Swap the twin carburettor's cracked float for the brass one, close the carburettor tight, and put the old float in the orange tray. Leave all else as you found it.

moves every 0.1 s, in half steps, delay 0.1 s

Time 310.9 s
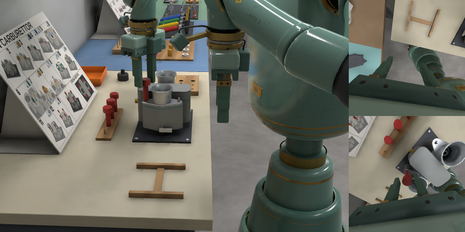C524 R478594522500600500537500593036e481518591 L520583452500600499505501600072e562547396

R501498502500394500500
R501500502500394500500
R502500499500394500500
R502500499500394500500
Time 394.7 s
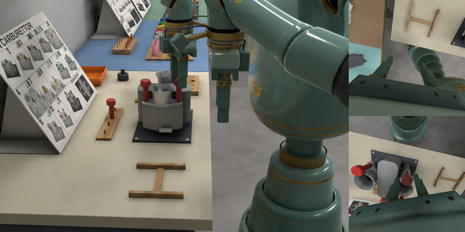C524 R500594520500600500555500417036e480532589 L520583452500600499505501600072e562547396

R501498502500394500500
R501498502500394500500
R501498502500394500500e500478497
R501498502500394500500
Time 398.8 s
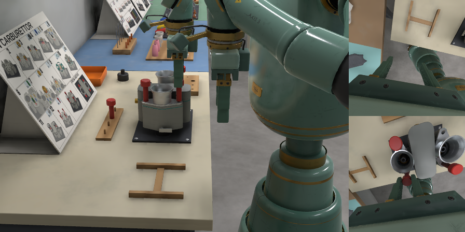C524 R500594521500600500529500596023e481516586 L520583452500600499505501600072e562547396

R502500499499606498500
R502500499500606500500
R502500499500608500500
R502500499499608498500
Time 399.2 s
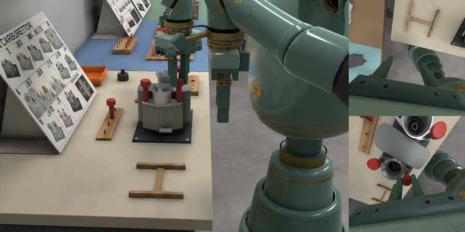C524 R500594520500600500589500545023e481521588 L520583452500600499505501600072e562547396

R502500499497608500500
R502500499498608501500
R502500499500606500500
R502500499500606500500
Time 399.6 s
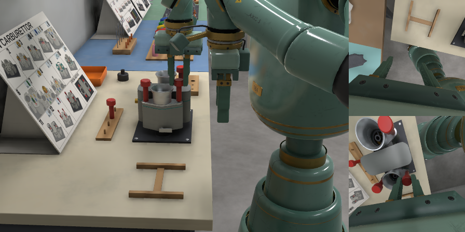C524 R500594520500600500590500457023e480527589 L520583452500600499505501600072e562547396

R500500497500608500500
R500500497500608500500
R500502497500608500500
R499502498500608500500
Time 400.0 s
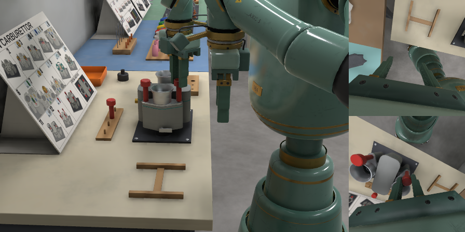C524 R500594520500600500530500405023e481534590 L520583452500600499505501600072e562547396

R499500498498608501500
R499500498498608501500e504542502
R499500498500606500500
R499500498500606500500
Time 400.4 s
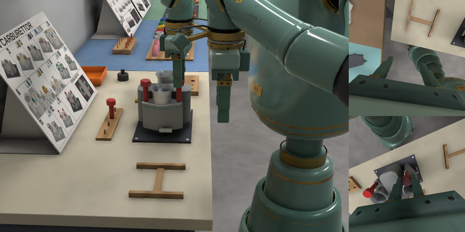C524 R500594520500600501451500413023e482542590 L520584452500600499506501600072e562547396

R499500498498608501500
R500500500498608501500
R500500500497608500500
R500500500497606500500
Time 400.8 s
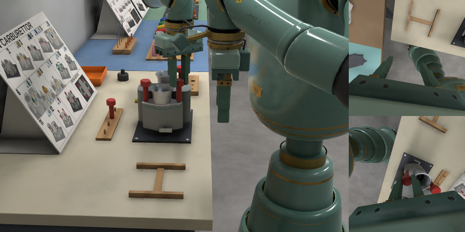C524 R499594520500600501403500476023e483549590 L520583452500600499505501600072e562547396

R500500500500602500500
R500500500500584500500
R500500500500562500500
R500500500500534500500
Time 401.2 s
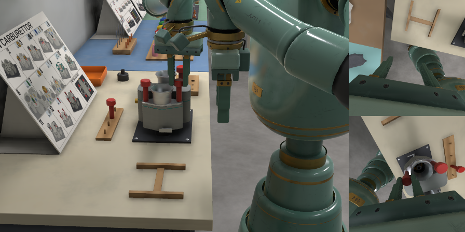C524 R499594520500600501406500533023e485555589 L520583452500600499505501600072e562547396

hold
hold
R500500500500498500514
R500500500500500500513
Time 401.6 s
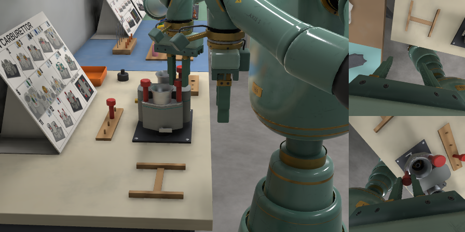C524 R499594520500600501409500542023e485556589 L520583452500600499506501600072e562547396

hold
hold
R503500500500494500500
R503500500500476500500
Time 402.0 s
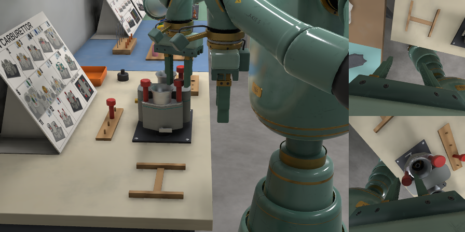C524 R499594520500600501409500541036e485556589 L520583452500600499506501600072e562547396

R500498500500454500500
R500498500499426498500
R503500500499404498500
R500498500498394501500
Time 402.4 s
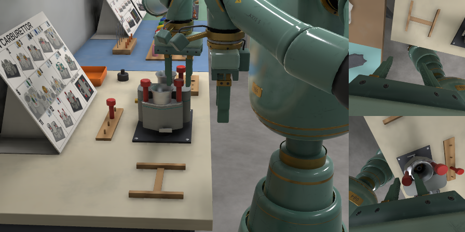C524 R499594520500600501400500500036e484551590 L520583452500600499506501600072e562547396

R500498500500392500500
R500498500500394500500e494470502
R500498500500394500500
R501500502500392500500
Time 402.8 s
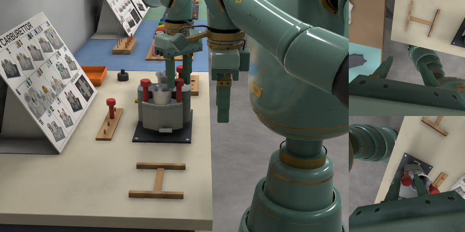C524 R499594520500600500431500427036e482543590 L520583452500600499505501600072e562547396

R501500502500392500500
R500498500500394500500
R500498500500394500500
R501498502499394498500
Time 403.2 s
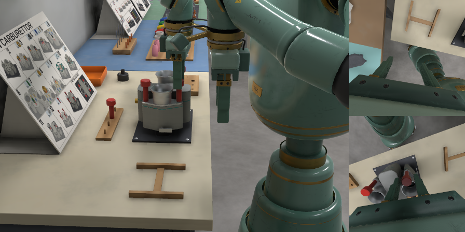C524 R499594520499600500506500400036e481535590 L520583452500600499505501600072e562547396

R501500502499392498500
R501500502500392500500
R500498500500394500500
R500498500500394500500
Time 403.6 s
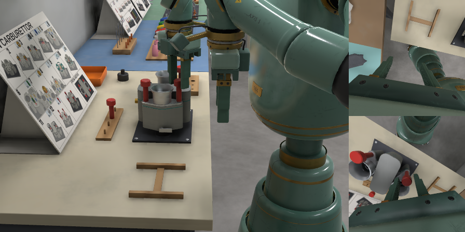C524 R500595520500600500577500436036e480528589 L520583452500600499505501600072e562547396

R501500502500392500500
R503500500500392500500
R502498499499394498500
R502498499499394498500
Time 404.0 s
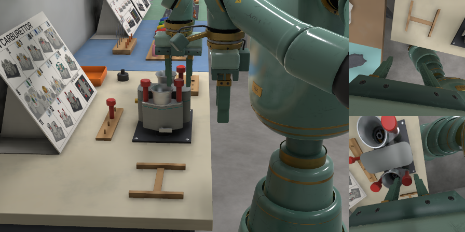C524 R500595520500600500598500521036e481522588 L520583452500600499505501600072e562547396

R500498500500392500500
R500498500500392500500
R501498502500394500500
R501498502500394500500
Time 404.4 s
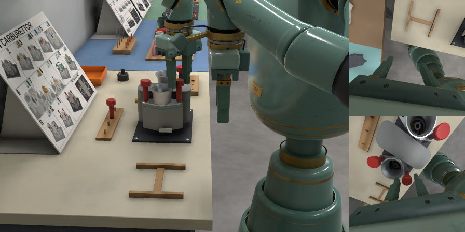C524 R500594520500600500552500586036e481516586 L520583452500600499505501600072e562547396

R500498500500392500500
R500500500500392500500e502486496
R500500500500392500500
R501498502500394500500
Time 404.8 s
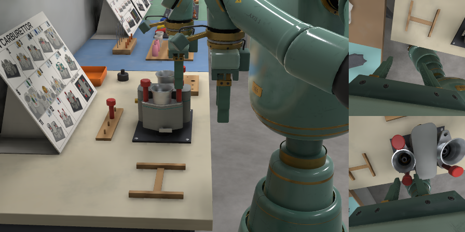C524 R500595520500600500473500596036e482512585 L520584452500600499506501600072e562547396

R502496499500394500500
R502500499500392500500
R500500500500396500500
R498500501500416500500
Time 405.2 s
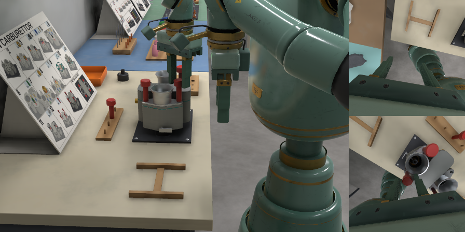C524 R500594520500600500417500556036e483508583 L520583452500600499505501600072e562547396

R500498500500440500500
R500498500501468502500
R500500500501488502500
R501500502500498500500
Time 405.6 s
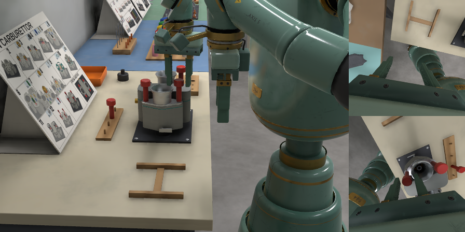C524 R499594520500600500402500521036e483506582 L520583452500600499505501600072e562547396

R501500502500502500493
hold
R500498500500500500493
hold
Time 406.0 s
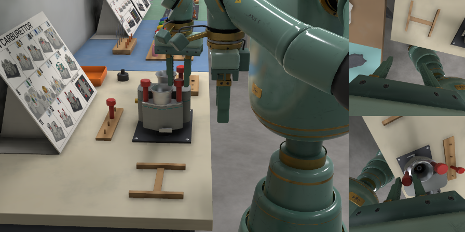C524 R499594520500600500402500521024e483506583 L520583452500600499506501600072e562547396

R500498500500500500493
hold
hold
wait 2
R500498500500522500500
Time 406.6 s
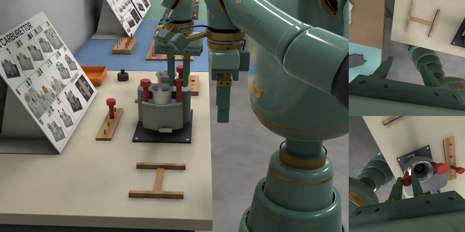C524 R499594520500600500402500521023e483506583 L520583452500600499505501600072e562547396

R501498502500550500500
R501498502500576500500
R501498502500596500500
R503500500500606500500
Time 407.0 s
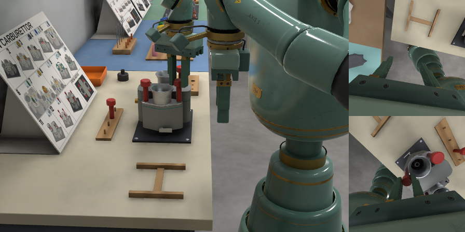C524 R499594520500600500426500568023e483509584 L520583452500600499505501600072e562547396

R503500500500608500500
R503498500500606500500
R503498500500606500500
R503498500500608500500
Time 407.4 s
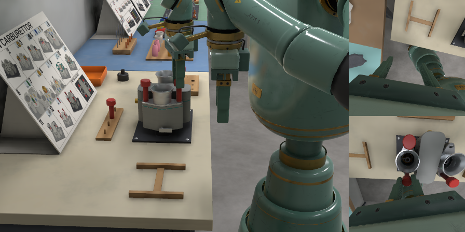C524 R499594521500600500498500600023e482513585 L520583452500600499506501600072e562547396

R502498499500608500500
R502498499500608500500
R502498499500608500500
R502498499500606500500
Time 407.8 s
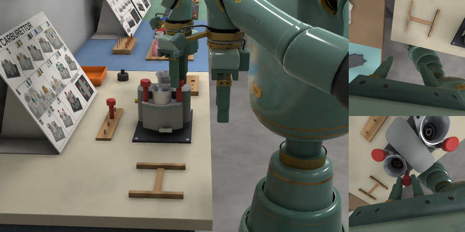C524 R500595521500600500572500569023e481517587 L520583452500600499506501600072e562547396

R502498499498606501500e497532510
R502498499498608501500
R500498497497608500500
R500498497497608500500
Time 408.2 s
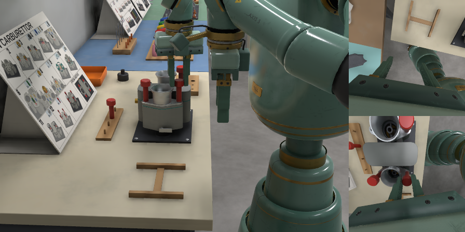C524 R500595521500600500600500495023e480524588 L520583452500600499505501600072e562547396

R500498497498606501500
R500498497500606500500
R500498497500608500500
R500498497498608501500
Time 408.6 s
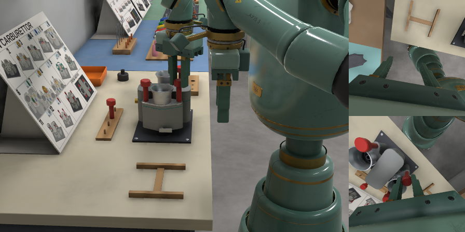C524 R500595520500600500565500424023e480530589 L520583452500600499506501600072e562547396

R500498497498608501500
R500498497498608501500
R499498498500606500500
R499498498500606500500
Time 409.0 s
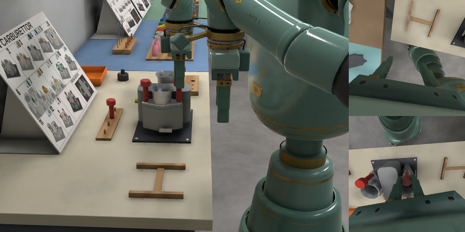C524 R500595520500600500490500400023e481537590 L520583452500600499505501600072e562547396

R500498500498608501500
R500498500498608501500
R500498500500608500500
R500498500500608500500
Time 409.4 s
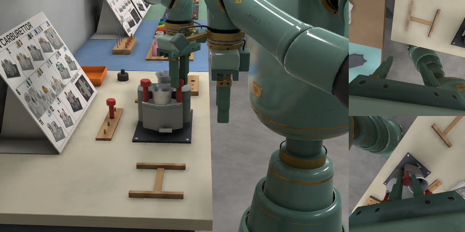C524 R500595520500600501421500439023e482545590 L520583452500600499505501600072e562547396

R500498500497606500500
R500498500497606500500
R500498500500604500500e512542496
R500498500500586500500
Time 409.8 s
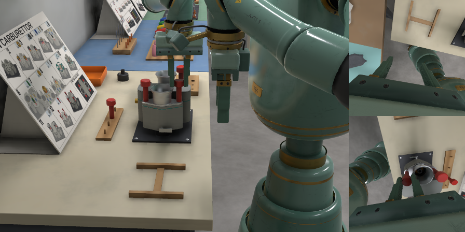C524 R499595520500600501403500523023e484553589 L520583452500600499505501600072e562547396

R500498500499560498500
R500498500499532498500
hold
hold
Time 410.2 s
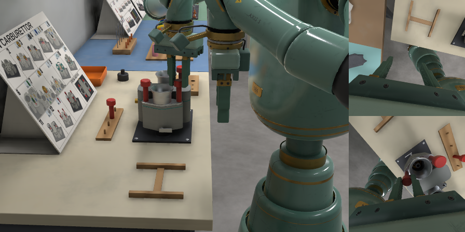C524 R499595520500600501410500543023e485556589 L520583452500600499506501600072e562547396

R500498500500498500514
R500498500500498500512
hold
hold
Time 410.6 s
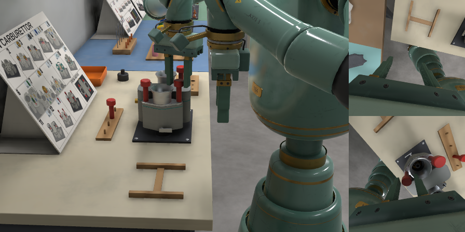C524 R499594520500600501409500542035e485556589 L520583452500600499505501600072e562547396

R503500500500496500500
R503500500500478500500
R500500500500454500500
R500500500500426500500
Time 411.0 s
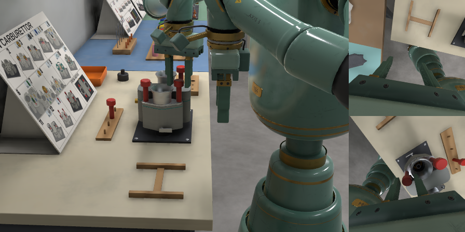C524 R499595520500600501403500526035e485554589 L520583452500600499505501600072e562547396

R503500500500404500500
R500498500499394498500
R500498500499392498500
R501498502500392500500
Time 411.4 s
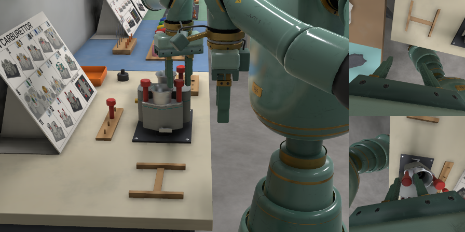C524 R499595520500600500413500451035e483547590 L520583452500600499505501600072e562547396

R501498502500394500500
R500498500500394500500e494472502
R500498500500394500500
R501500502500392500500
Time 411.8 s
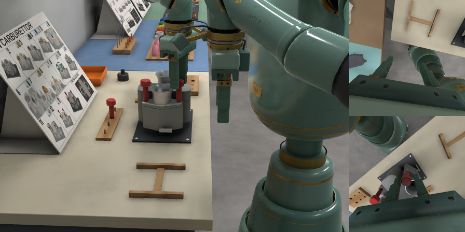C524 R499595520500600501485500401035e481539590 L520583452500600499506501600072e562547396

R501498502499392498500
R503498500499394498500
R503498500498394501500
R501500502498392501500
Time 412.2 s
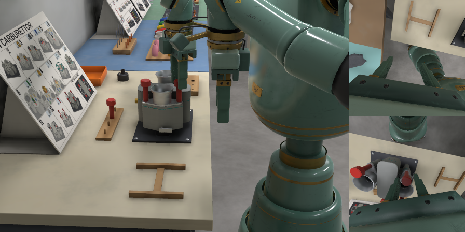C524 R500595520500600500553500415035e480532590 L520583452500600499505501600072e562547396

R501500502500392500500
R500498500500394500500
R500498500500394500500
R500498500500392500500
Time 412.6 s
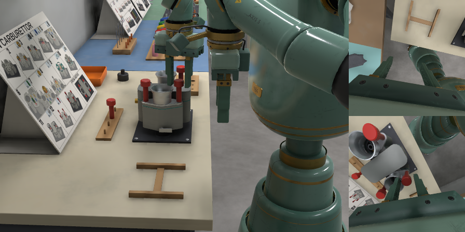C524 R500595520500600499600500491035e480525589 L520583452500600499505501600072e562547396

R500498500500392500500
R500498500500394500500
R501498502500394500500
R501498502500392500500
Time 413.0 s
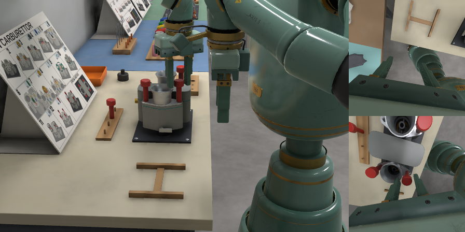C524 R500595520500600500582500558035e481519587 L520583452500600499505501600072e562547396

R501500502500392500500
R500500500500392500500
R502500499502394499500
R502500499502394499500
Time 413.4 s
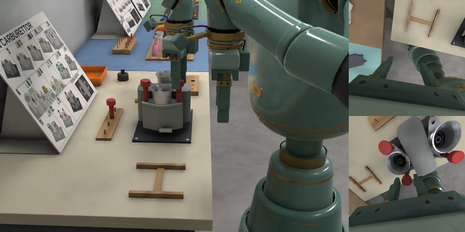C524 R500595520500600500514500599035e482513585 L520583452500600499505501600072e562547396

R502498499500392500500
R500498500500392500500
R501500502500392500500
R500500500500394500500
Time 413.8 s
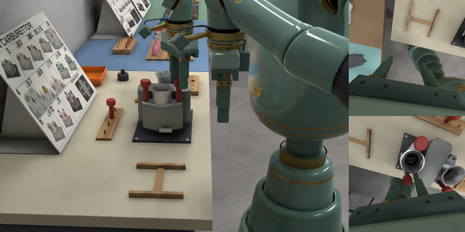C524 R500595520500600500430500571035e483509584 L520583452500600499506501600072e562547396

R502498499500398500500
R500498500500416500500
R501498502500438500500
R501498502500466500500
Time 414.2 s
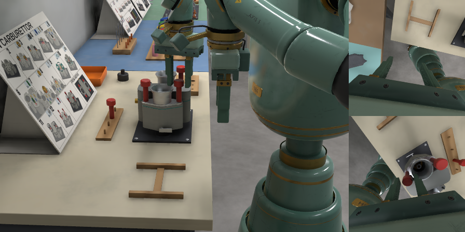C524 R500595520500600500403500525035e484506582 L520583452500600499505501600072e562547396

hold
R500500500
R500500500500502500493
hold
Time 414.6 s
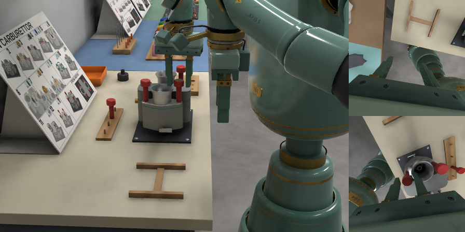C524 R500595520500600500402500521028e484506582 L520583452500600499505501600072e562547396

R500498500500500500493
hold
R503498500500500500493
hold
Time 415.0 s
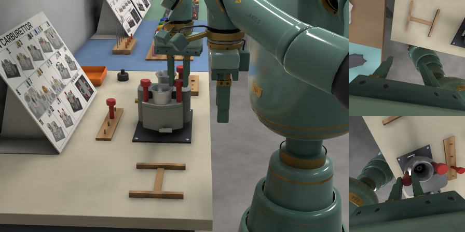C524 R499595520500600500402500521023e484506582 L520583452500600499505501600072e562547396

hold
hold
R503500500500522500500
R503500500500548500500
R503500500500572500500
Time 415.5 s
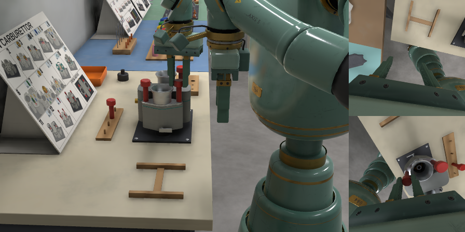C524 R499595520500600500410500543023e483507583 L520583452500600499505501600072e562547396

R503500500500592500500
R503500500500600500500
R503500500500602500500
R503500500500602500500e494526509
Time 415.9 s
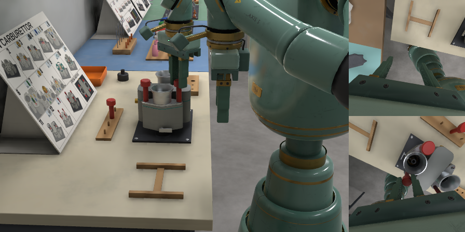C524 R499595520500600500454500589023e482510584 L520583452500600499505501600072e562547396

R503500500500602500500
R504500499500602500500
R504500499500604500500
R504500499499604498500
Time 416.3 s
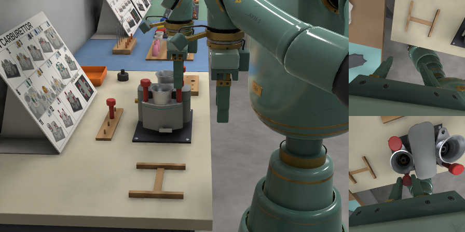C524 R499595521500600500529500596023e482515586 L520583452500600499505501600072e562547396

R504500499499602498500
R503500498499602498500
R503500498500602500500
R503500498500602500500
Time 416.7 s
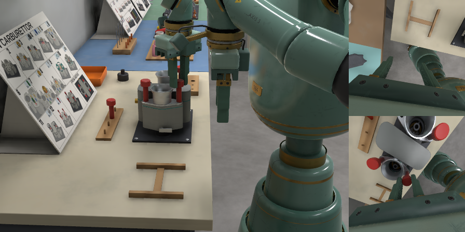C524 R500595521500600500591500541023e481520587 L520583452500600499506501600072e562547396

R502500499497602500500
R502500499497602500500
R502498499500602500500
R500498497500602500500
